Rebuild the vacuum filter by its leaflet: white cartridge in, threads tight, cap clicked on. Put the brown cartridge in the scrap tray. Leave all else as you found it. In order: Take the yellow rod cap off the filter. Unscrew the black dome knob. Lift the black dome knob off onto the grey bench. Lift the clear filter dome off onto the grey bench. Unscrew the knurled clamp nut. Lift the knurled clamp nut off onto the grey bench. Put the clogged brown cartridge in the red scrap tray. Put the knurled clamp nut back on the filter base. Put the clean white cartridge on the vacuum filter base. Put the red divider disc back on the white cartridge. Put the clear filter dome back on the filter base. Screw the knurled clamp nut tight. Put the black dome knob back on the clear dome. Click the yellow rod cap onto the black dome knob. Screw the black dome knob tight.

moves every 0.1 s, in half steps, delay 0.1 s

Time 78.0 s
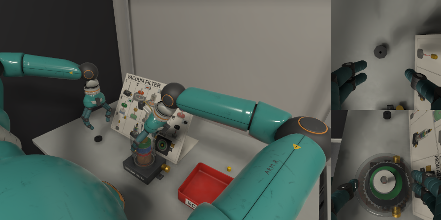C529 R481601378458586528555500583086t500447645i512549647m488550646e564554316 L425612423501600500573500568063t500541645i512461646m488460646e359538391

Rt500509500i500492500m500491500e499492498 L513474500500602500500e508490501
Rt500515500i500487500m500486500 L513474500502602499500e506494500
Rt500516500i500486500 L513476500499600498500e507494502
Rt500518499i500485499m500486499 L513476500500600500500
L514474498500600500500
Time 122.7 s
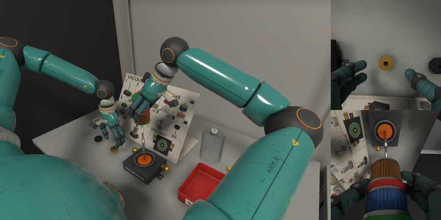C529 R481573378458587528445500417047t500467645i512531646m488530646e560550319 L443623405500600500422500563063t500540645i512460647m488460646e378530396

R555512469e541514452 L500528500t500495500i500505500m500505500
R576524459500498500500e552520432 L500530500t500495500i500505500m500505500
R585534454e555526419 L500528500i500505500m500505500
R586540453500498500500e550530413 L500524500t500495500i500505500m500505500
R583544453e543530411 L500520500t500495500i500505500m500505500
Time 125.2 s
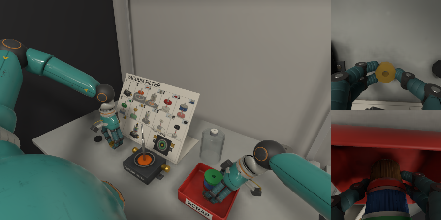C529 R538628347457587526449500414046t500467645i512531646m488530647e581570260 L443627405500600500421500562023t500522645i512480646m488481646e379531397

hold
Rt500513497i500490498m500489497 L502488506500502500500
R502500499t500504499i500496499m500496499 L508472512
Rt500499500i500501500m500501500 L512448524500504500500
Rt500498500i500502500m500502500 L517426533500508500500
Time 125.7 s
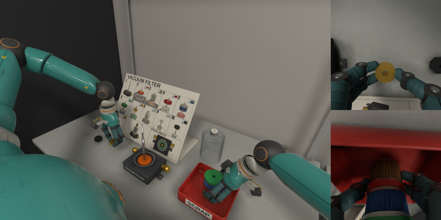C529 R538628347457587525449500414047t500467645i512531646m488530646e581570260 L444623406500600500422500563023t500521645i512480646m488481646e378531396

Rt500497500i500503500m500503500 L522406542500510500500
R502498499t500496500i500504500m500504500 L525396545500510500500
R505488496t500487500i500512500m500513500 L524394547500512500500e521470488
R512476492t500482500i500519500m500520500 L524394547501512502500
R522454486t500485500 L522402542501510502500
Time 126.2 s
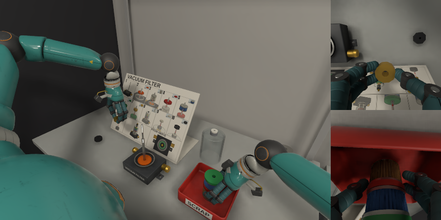C529 R539627346457587525449500414059t500461645i512537646m488536647e582570259 L449598417500600500428501569023t500521645i512480646m488481646e380524393

R533434483 L521414537500508500500
R534430479i500504500 L514444525500506500500
R537432482500502500500 L509466516
R543446495495516497500 L504484507
R553460510488532495500
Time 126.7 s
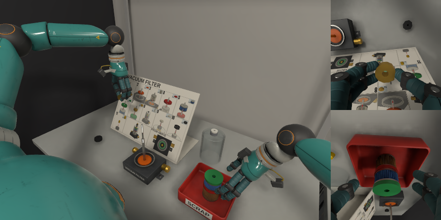C529 R547611342458587526448500415090t500446645i512553647m488553647e580560252 L453579426500600500433500574023t500521645i512480646m488481646e387520392

R573472530485550492500e503490519
R593480547484566490500e505500537 L501500502
R602488558487574490500e507508549
R604496564489578491500e507512557
R605500565494580490500e504508557
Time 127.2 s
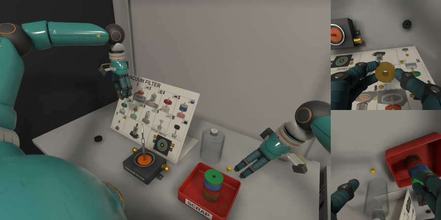C529 R569604351478593531413496450090t500446645i512553647m488553647e581559259 L454578426500600500433500574023t500521645i512480646m488481646e388520392

R604502567498580488500e502510564
R604510567502580490500e499516561
R602512568508578491500
R602512571515578490500
R597522568518576490500
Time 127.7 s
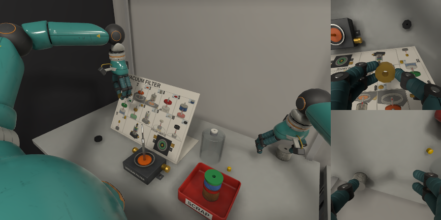C529 R598604369510594534403502522090t500446645i512553647m488553647e581562276 L454578426500600500433500574023t500521645i512480646m488481646e387520392

R586528561519568492500
R570534551518556493500
R548538538513534494500
R526540525507514496500
R516538515
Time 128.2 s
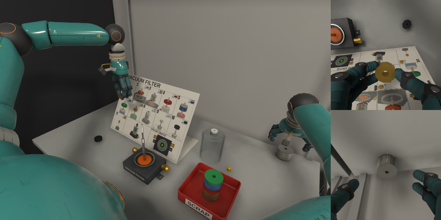C529 R618611382533588534428500569090t500446645i512553647m488553647e578569292 L454578426500600500433500574023t500521645i512480646m488481646e388520392

R511528509
R505514506
hold
hold
hold
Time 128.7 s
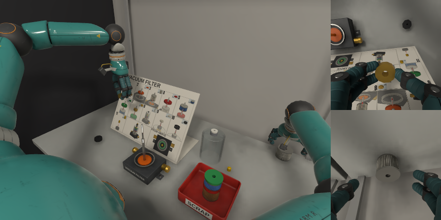C529 R622618386535587535430500572090t500446645i512553647m488553647e577572295 L454578426500600500433500574023t500521645i512480646m488481646e388520392

R503508503t500508500i500495500m500495500
R505518509
R506526513i500495500m500495500
R509530513t500502500i500495500m500495500
R510530512i500495500m500495500
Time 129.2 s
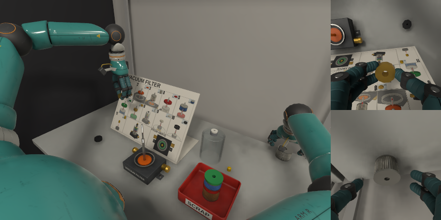C529 R623622388535587535430500572078t500453645i512549647m488548647e576574297 L454578426500600500433500574023t500521645i512480646m488481646e388520392

R509530513i500495500m500495500
R509526511t500502500i500495500m500495500
R508520509t500503500i500495500m500495500
R504512505499502498500t500504500i500495500m500495500
R501504502t500505500i500495500m500495500
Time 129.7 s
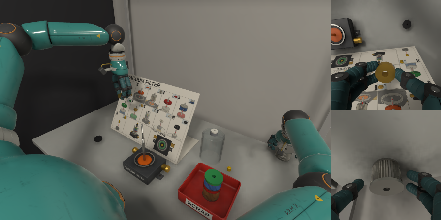C529 R625628390535587535430500572071t500454645i512542647m488542646e573577302 L454578426500600500433500574023t500521645i512480646m488481646e388520392

Rt500505500i500495500m500495500
Rt500505500i500495500m500495500
Rt500505500i500495500m500495500
Rt500505500i500495500m500495500
Rt500505500i500495500m500495500
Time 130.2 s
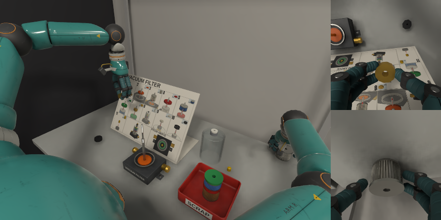C529 R626629391536587534431501572056t500462645i512535647m488535647e573577303 L454578426500600500433500574023t500521645i512480646m488481646e388520392

Rt500505500i500495500m500495500
Rt500505500i500495500m500495500
Rt500501500i500499500m500499500
Rt500506499i500496499m500496499
Rt500511498i500492498m500492498
Rt500514497i500490498m500490498
R500498500m500490498
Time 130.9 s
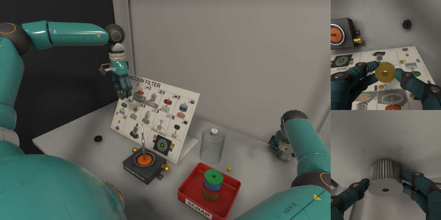C529 R626629390536587534431501572048t500466645i512531646m488531646e573577303 L454578426500600500433500574023t500521645i512480646m488481646e388520392

R500492500t500514497i500489498m500489498
R501486502
R500476500
R498468501
R500468500
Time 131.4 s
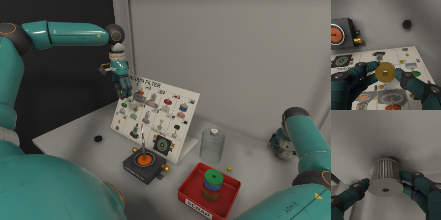C529 R626625390536587534431501572047t500466645i512530646m488531646e573576303 L454578426500600500433500574023t500521645i512480646m488481646e388520392

R500480500
R500492500
hold
hold
hold
R497488500502496499500
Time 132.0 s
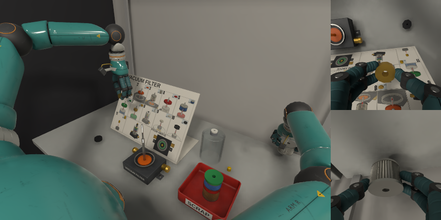C529 R626621391536587534431500572047t500466645i512530646m488531646e573574303 L454578426500600500433500574023t500521645i512480646m488481646e388520392

R494476500502490499500e508484488
R483458496500484500500
R465444493500478500500
R441438492500470500500
R423438489498466501500
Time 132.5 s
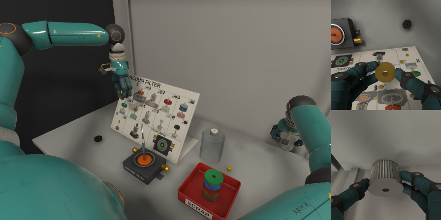C529 R623615390533586538425501566047t500466645i512530646m488531646e575570298 L454578426500600500433500574023t500521645i512480646m488481646e388520392

R410442487498464501500
R405450487501464502500
R402458486500464503500
R402460486498462501500e506480476
R399460489500462500500e504480480
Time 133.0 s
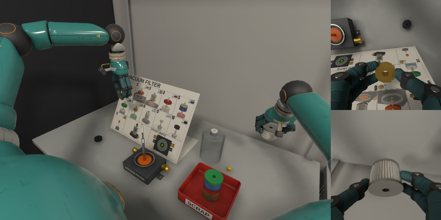C529 R597598387518586547406500535047t500466645i512530646m488531646e579565287 L454578426500600500433500574023t500521645i512480646m488481646e387520392

R397464487498462501500e501486486
R397466487500462503500e501490492
R397470487500462503500e499488498
R397474487498464501500
R394466490500462500500
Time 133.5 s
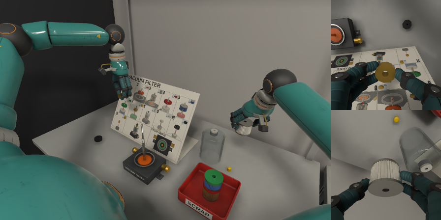C529 R569590384501587550400500501047t500466645i512530646m488531646e580561284 L454578426500600500433500574023t500521645i512480646m488481646e388520392

R395476487498462501500
R397474487500464500500
R396474489500464500500 Li500514495
R396476489498462501500
R396476489500462503500
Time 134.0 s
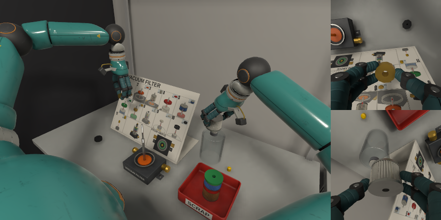C529 R540582380484587547406501467047t500466645i512530646m488531646e578559290 L454578426500600500433500574023t500521645i512480646m488481646e388520392

R396478489501464502500e484490543
R396478489500464500500e479486549
R395480487500462500500e476490552
R396478489500462500500
R399480489500464500500
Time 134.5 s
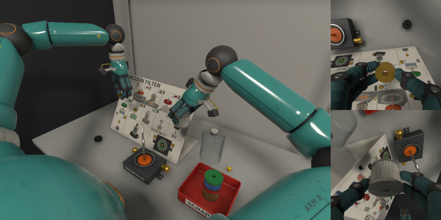C529 R511576377468587539423501436047t500466645i512530646m488531646e573556302 L454578426500600500433500574023t500521645i512480646m488481646e387520392

R408484491498468501500
R424486491498474501500
R447490493501482502500
R468494496501490502500
R486496499
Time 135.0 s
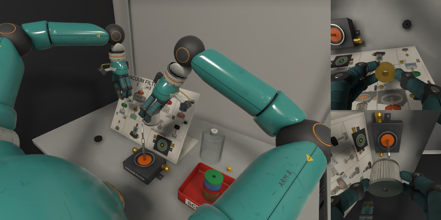C529 R489571374459587529443500418047t500466645i512530646m488531646e564555316 L454578426500600500433500574023t500521645i512480646m488481646e388520392

R497498500500498500500
hold
hold
R493504504
R483508511
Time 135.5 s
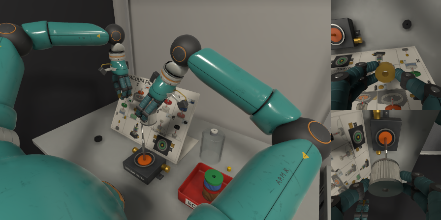C529 R487571374458587528445501417047t500466645i512530646m488531646e563554317 L454578426500600500433500574023t500521645i512480646m488481646e388520392

R473512518
R469516519
R479524512
R491532505
R500542500e509520495
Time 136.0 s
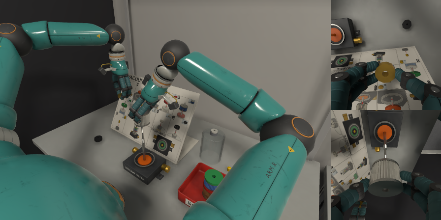C529 R481575378459587528445500417047t500466645i512530646m488531646e560556322 L454578426500600500433500574023t500521645i512480646m488481646e387520392

R502550499e511522491
R502554499
R499550498
R500544500
R500528500
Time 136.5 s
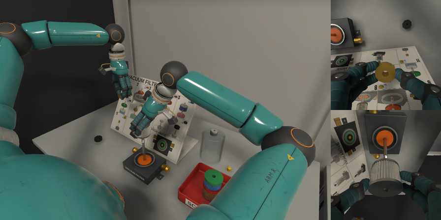C529 R481588378459587528445500417047t500466645i512530646m488531646e562563320 L454578426500600500433500574023t500521645i512480646m488481646e388520392

R500518500
R500516500
hold
hold
hold
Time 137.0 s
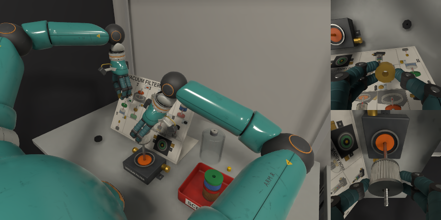C529 R481594378459587528445500417047t500466645i512530646m488531646e562566320 L454578426500600500433500574023t500521645i512480646m488481646e388520392

R500510500
R500524500
R500534500
R500538500
R500540500
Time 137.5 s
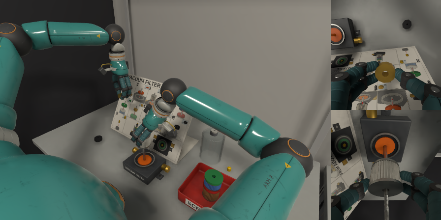C529 R481599378459587528445500417047t500466645i512530646m488531646e563569319 L454578426500600500433500574023t500521645i512480646m488481646e388520392

R500544500
R500550500
R499554498
R500550497
R500542500
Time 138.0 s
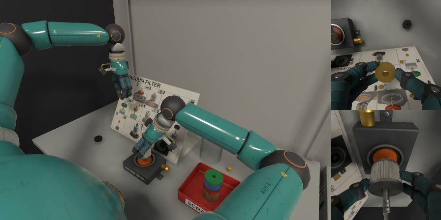C529 R481613378459587528445500417047t500466645i512530646m488531646e563577318 L454578426500600500433500574023t500521645i512480646m488481646e387520392

R500530500
R500520500
R500510500
hold
hold
Rt500507499i500495499m500495499
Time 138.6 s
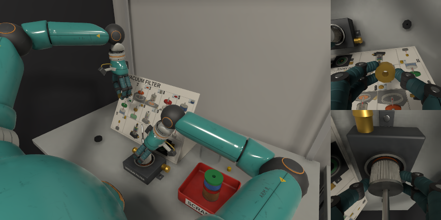C529 R481618378458586528445501417047t500466645i512530646m488531646e563581317 L454578426500600500433500574023t500521645i512480646m488481646e388520392

R502502499t500499500i500499500m500499500
Rt500498500i500502500m500502500
Rt500497500i500503500m500503500
Rt500497500i500504500m500504500
R503496500t500493500i500509500m500509500
R506486498t500485500i500517500m500516500
R512472492t500485500i500518500m500518500e512478492
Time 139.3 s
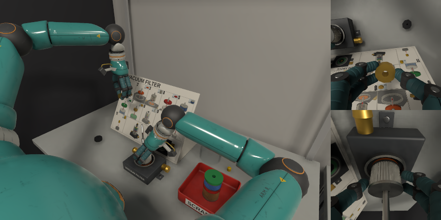C529 R481618378459587528445500417056t500461645i512535646m488535647e563581317 L454578426500600500433500574023t500521645i512480646m488481646e388520392

R523452483e520464483
R533432477i500507500
R537424476t500498500
R540430474
R557446468497496497500
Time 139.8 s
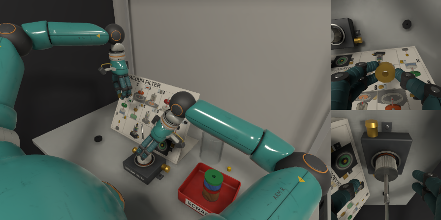C529 R487606374459586528444501417088t500447645i512552647m488552647e568572311 L454578426500600500433500574023t500521645i512480646m488481646e387520392

R576464459495492494500
R598482451494492492500
R612496444495490491500
R618506442495490491500e534486395
R618512442495490491500e524484396
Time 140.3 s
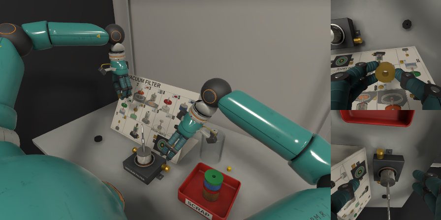C529 R510595361462589523450501414089t500446646i512553647m488553647e578566293 L454578426500600500433500574023t500521645i512480646m488481646e387520392

R618520444495490491500e517488399
R612528447495490491500e509488411
R589538456494490492500
R562542468495492494500
R527546485
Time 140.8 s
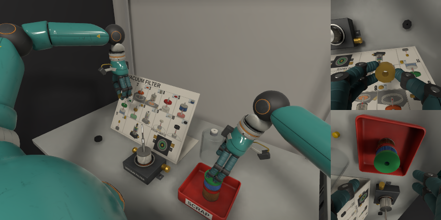C529 R540602346466593516458500409089t500446646i512553647m488553647e582563268 L454578426500600500433500574023t500521645i512480646m488481646e387520392

R498546501500498497500
R487540506
R488528505
R494514502
R498504501
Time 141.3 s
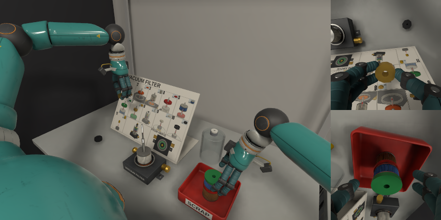C529 R542613345468594514460500408089t500446646i512553647m488553647e582567266 L454578426500600500433500574023t500521645i512480646m488481646e387520392

hold
hold
R496512501t500507500i500496500m500495500
R493524504
R490534503i500496500m500495500
R488538505t500502500i500495500m500495500
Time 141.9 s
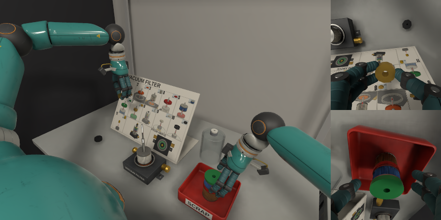C529 R541616346468594514460500408082t500451646i512550647m488550647e582569267 L454578426500600500433500574023t500521645i512480646m488481646e387520392

R488534505m500495500
R490526503i500495500m500495500
R494516502t500502500i500495500m500495500
R498506501t500503500i500495500m500495500
Rt500503500i500495500m500495500
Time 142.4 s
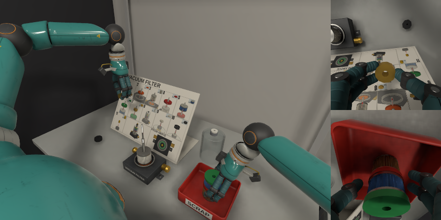C529 R538624347468594514460500408074t500453646i512544647m488543647e582573268 L454578426500600500433500574023t500521645i512480646m488481646e387520392

Rt500503500i500495500m500495500
Rt500504500i500495500m500495500
Rt500505500i500495500m500495500
Rt500505500i500495500m500495500
Rt500505500i500495500m500495500
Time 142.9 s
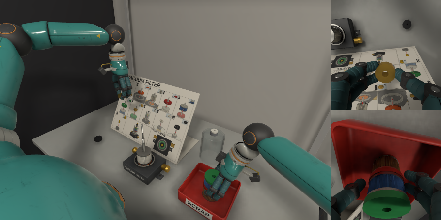C529 R538624347468594514460500408062t500458646i512537647m488537647e582573268 L454578426500600500433500574023t500521645i512480646m488481646e387520392

Rt500505500i500495500m500495500
Rt500505500i500495500m500495500
Rt500505500i500499500m500495500
Rt500503500i500498500m500498500
Rt500506499i500495499m500496499
Rt500509498i500492498m500493498
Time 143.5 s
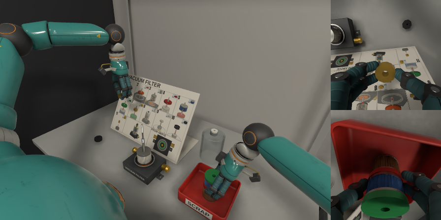C529 R538624347468594514460500408052t500463646i512533647m488532647e582573268 L454578426500600500433500574023t500521645i512480646m488481646e387520392

hold
Rt500510498i500492498m500492498
Rm500493499
R500498500
R500492500i500493499
R500484500
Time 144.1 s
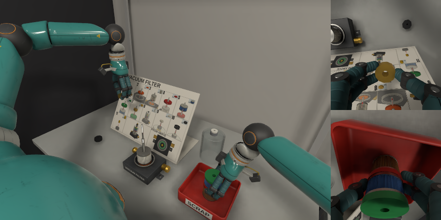C529 R538624347468594514460500408050t500464645i512532646m488531646e582573268 L454578426500600500433500574023t500521645i512480646m488481646e387520392

R500482500
R500482500
R500488500
hold
hold
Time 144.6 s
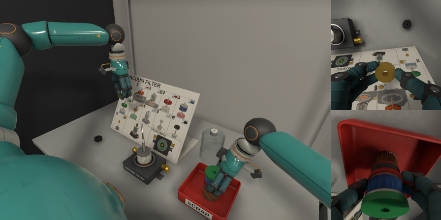C529 R538620347468594514460500408050t500464645i512532646m488531646e582571268 L454578426500600500433500574023t500521645i512480646m488481646e387520392

R498490501e500488503
R494476502497502500500
R482460510499504498500
R466448518500504500500
R447438527500504500500
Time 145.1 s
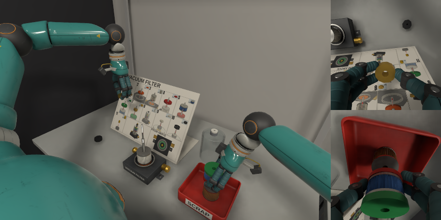C529 R537615348468594514459500409050t500464645i512532646m488531646e582569271 L454578426500600500433500574023t500521645i512480646m488481646e387520392

R432434537500506500500
R423434542500506500500
R421438543500508500500
R420444545501508502500e472474587
R418446543500506503500e465468585
